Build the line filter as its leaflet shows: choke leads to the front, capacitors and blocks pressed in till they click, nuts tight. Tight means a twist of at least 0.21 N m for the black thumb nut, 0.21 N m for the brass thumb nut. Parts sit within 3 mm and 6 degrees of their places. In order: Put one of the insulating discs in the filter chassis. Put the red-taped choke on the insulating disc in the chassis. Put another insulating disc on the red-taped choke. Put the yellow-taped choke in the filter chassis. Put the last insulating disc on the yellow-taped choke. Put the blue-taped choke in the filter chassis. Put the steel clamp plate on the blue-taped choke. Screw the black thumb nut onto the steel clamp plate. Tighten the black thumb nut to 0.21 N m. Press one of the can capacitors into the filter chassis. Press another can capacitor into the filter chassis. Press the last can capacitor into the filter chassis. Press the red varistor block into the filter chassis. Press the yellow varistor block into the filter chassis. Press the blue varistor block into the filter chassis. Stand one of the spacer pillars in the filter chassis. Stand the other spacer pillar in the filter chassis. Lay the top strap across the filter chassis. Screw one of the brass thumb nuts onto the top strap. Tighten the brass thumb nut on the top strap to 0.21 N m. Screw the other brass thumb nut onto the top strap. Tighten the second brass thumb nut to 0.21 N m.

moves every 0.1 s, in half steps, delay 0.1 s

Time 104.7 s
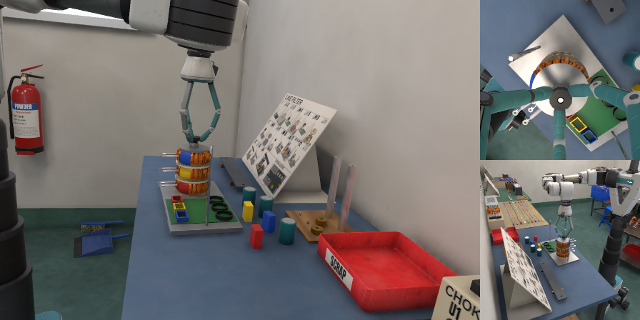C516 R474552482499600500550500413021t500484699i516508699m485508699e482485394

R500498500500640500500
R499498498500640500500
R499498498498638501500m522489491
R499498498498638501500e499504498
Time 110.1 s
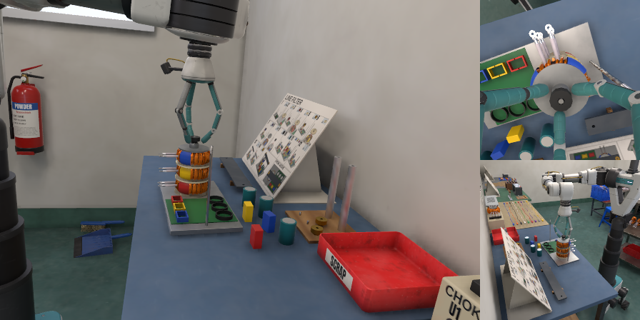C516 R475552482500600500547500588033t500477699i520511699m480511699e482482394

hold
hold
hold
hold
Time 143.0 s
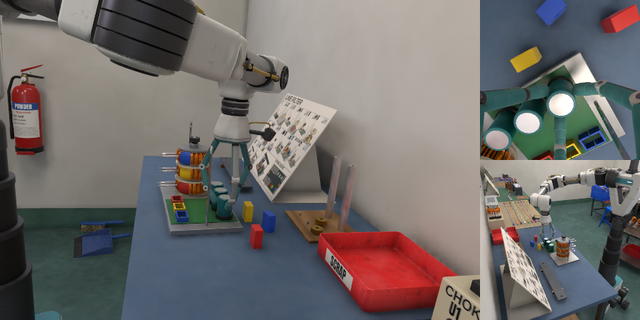C516 R498579444498600500428498430033t500478698i521512699m480512699e469492362

R511442495t500491501i508504500m491505500
R527432486t500485501i512507501m485509500
R552440466t500486501i511507501m486508500
R572458443501500497500m494503501
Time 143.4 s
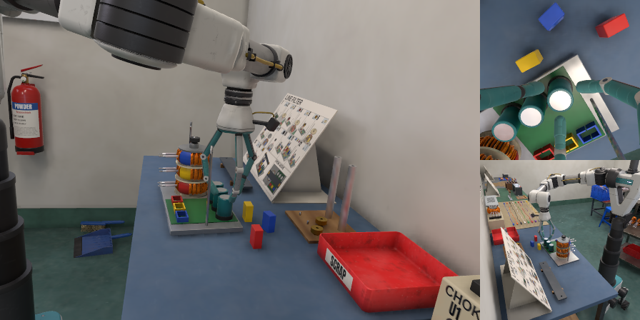C516 R500572443498600500428499430052t500468699i528516699m471517699e469490361

R573482415501502497500
R565498397t500499500
R545518393501504497500
R529534405i501500500
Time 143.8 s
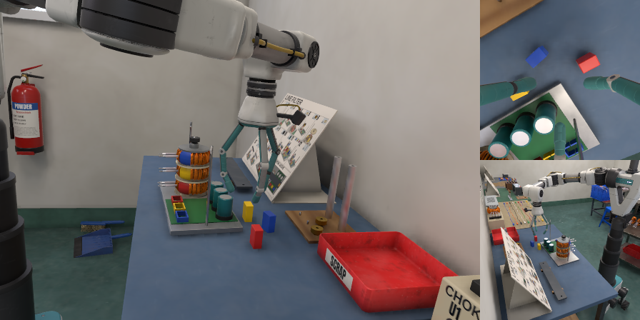C516 R512568432499600501428500431067t500460699i534520699m465520700e466487356

R516546435
R509548464
R504536488
hold
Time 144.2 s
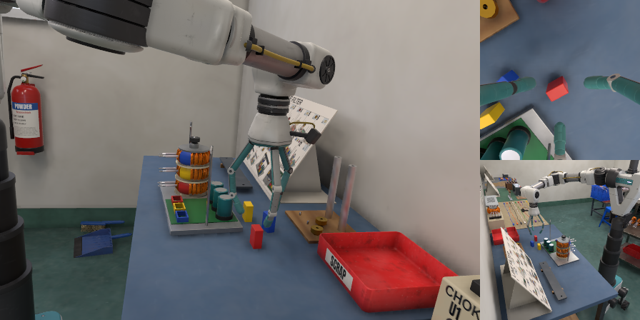C516 R516575419499600501427500432067t500460699i535520699m465520700e462487350

hold
hold
hold
R494512502t500505500i495497500m505497500
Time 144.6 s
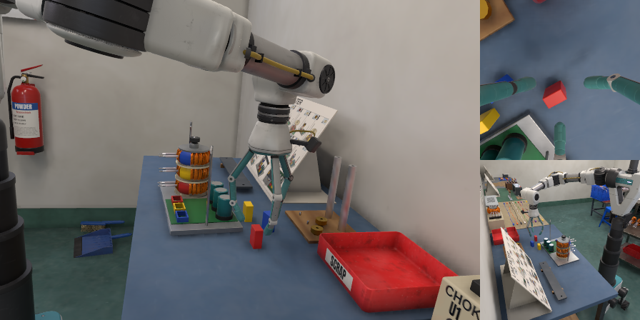C516 R516577418500600501427500432067t500460699i535520699m465520700e462488350

R491524501500498500500t500511500i490495500m510494500
R490532502t500512500i490494500m511494500
R492528503t500511500i490494500m511494500
R495518503t500511500i490494500m511494500
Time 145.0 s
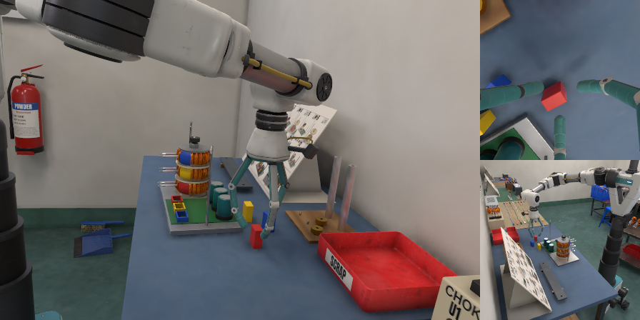C516 R516581418500600501427500431044t500472699i525514699m475514700e462489350

Rt500511500i490494500m511494500
Rt500511500i489494500m511494500
R497498502t500502500i497498499m504498499
Rt500507497i491495496m511493495
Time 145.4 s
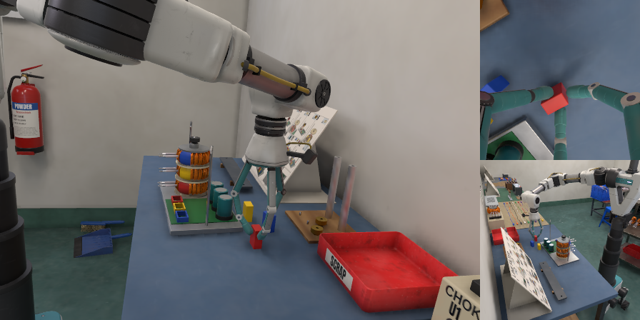C516 R516583419500600501428500431017t500484700i512507700m487509701e462490350

R496496501t500514494i483490492m519487490
R497482502t500520492i478488490m523484488
R495462506t500512496i487493495m514488493
R489438520i488494495
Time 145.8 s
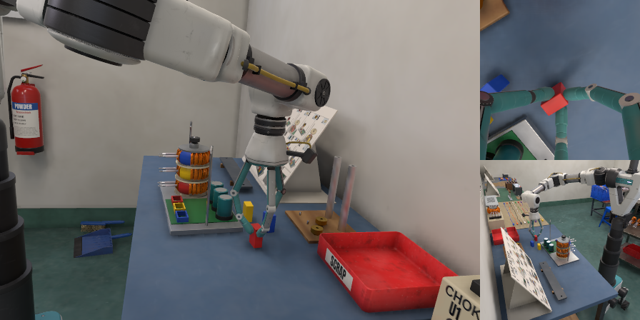C516 R515582419500600501428500431013t500486698i510505697m489508699e462490350

R480422538m514487493e509478506
R470418562
R460420586500498500500
R448426604
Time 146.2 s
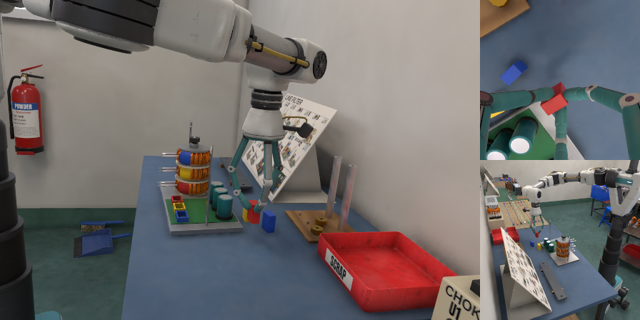C516 R512570426500600501428501431014t500485698i510505697m489508699e463486351

R438434611498496501500
R422452612m514486493
R409474607
R393498591
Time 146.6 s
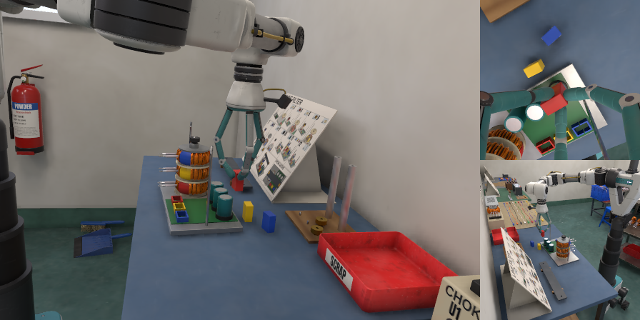C516 R502561444500600500429500430014t500485698i509505697m489508699e469486360

R382516575
R372532550501498502500e506518520
R370542530i490493496m513486493
R384546515
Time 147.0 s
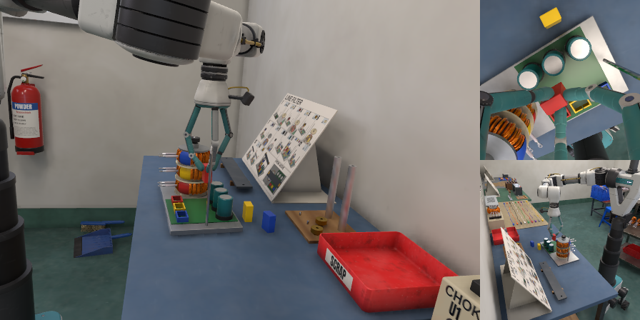C516 R483564456500600500429500429013t500485698i509505697m488508699e473489368

R405544510500498500500
R440540505
R468538503
R488526501
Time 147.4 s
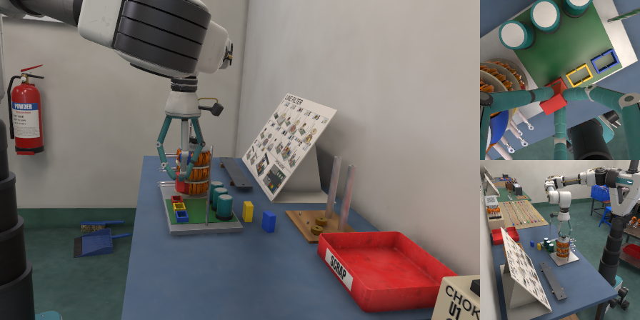C516 R469572457500600500430500429013t500485698i509505697m488507699e473493369

R496514501501500502500
hold
Rm513485493
hold
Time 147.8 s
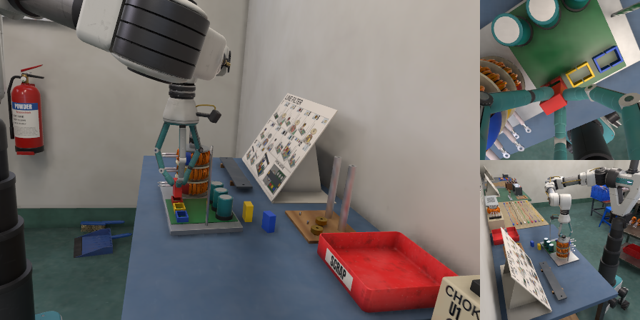C516 R468574457499600501430500429013t500485698i509505697m488507699e472495369

hold
R497498499502502499500
R496498501503504501500
R496500501506506501500t500514495i492494496
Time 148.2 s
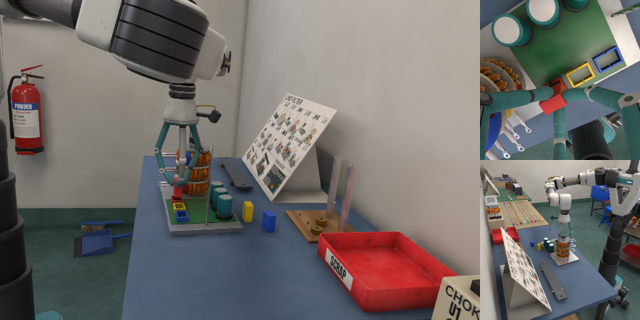C516 R468575457499600501430500429013t500484698i509505697m488506699e472495369

R497502502507508500500
R498506501506506501500
R497508499
R497510499
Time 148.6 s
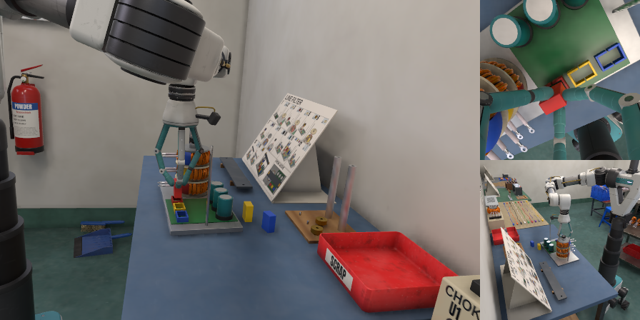C516 R468575458499600504427502432013t500484698i509505697m488506699e471495367

R497512499
R498512501
R498510501i493494497
R498510501
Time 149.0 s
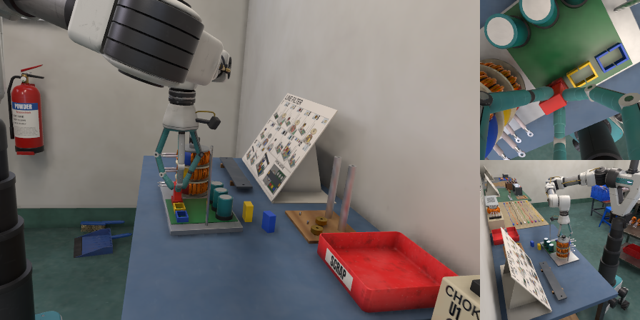C516 R468577457498600505427502432013t500484698i509504697m488506699e471496366

R498510501
R498510501
R497510502
R497508502
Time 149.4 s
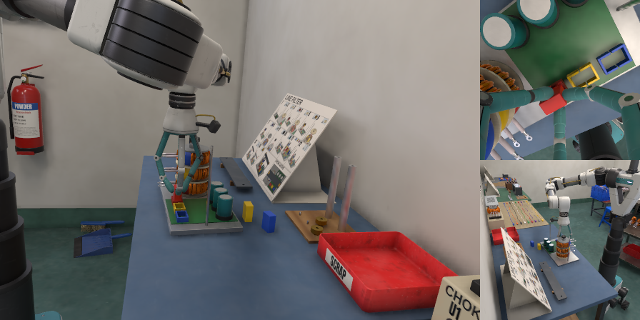C516 R468580457498600505427502432013t500484698i509504697m488507699e471497367

Rt500516494i490493496m516483492
Rt500518494i487491495m518481491
Rt500520493i485490493m520479489
hold
Rt500519493
Rt500514495i489492495m516485492
R497504499t500505499i496497499m505495498
Rt500499500i501500500m499500500
R497502499t500499500i501501500m499500500
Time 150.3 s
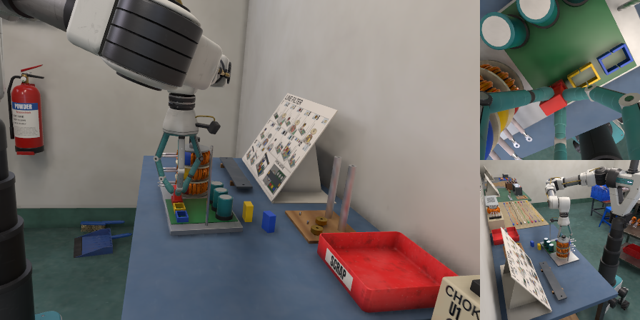C516 R468580457499600505427502432013t500485698i509505697m488507699e471497367

R497500499t500498500i502501500m499500500
R497486499t500498500i502501500m498501500
R500468500t500494500i507504501m494503500
R516448499t500492501i509506502m492504501
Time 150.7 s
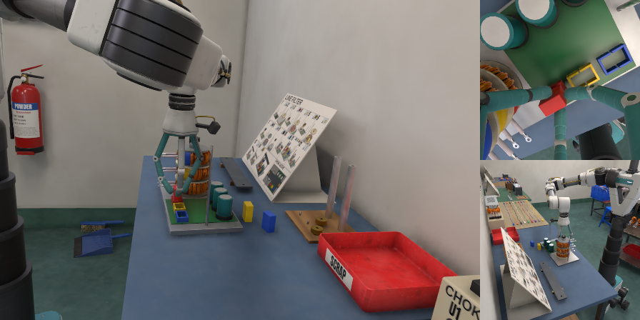C516 R468580457499600505427502432020t500481698i512506697m485509699e471497366

R536438499t500494501i509505502
R570444493499502498500i505503501
R597458489497502499500i503502501
R614472482
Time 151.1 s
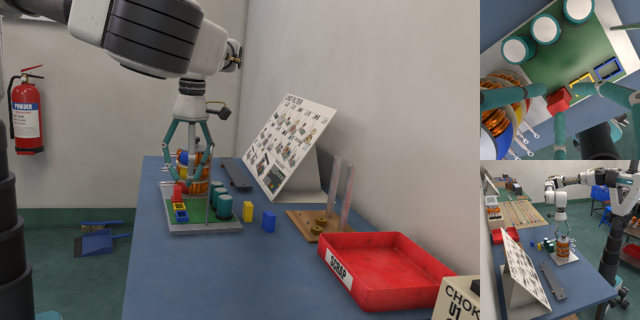C516 R474572457499600505427502432037t500475699i521512699m478513700e471493366

R619482478494500499500i501501500
R622490476e507484507
R622498476496500498500
R611518477496502498500
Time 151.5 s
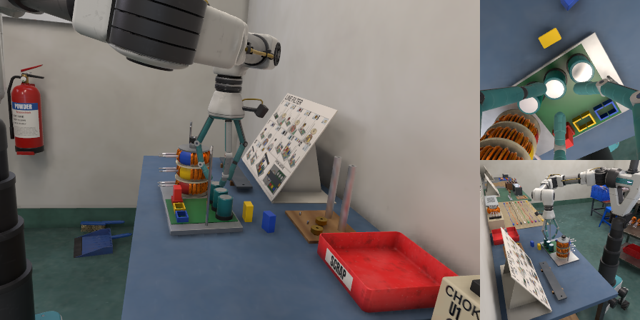C516 R496568453499600502426500432038t500474699i522513699m478513700e472491366

R593534479
R560548485
R533550492
R512534496
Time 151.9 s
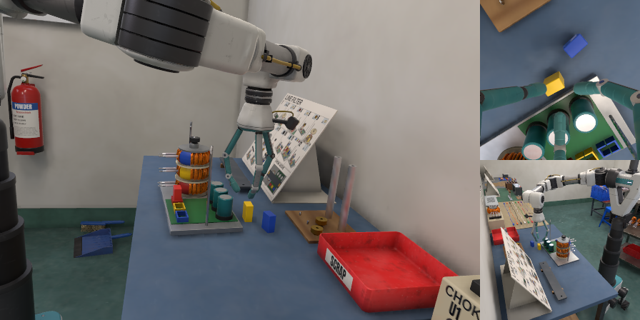C516 R511574449498600501426499433038t500474699i522513699m478513700e473491369

hold
R498504501
hold
hold
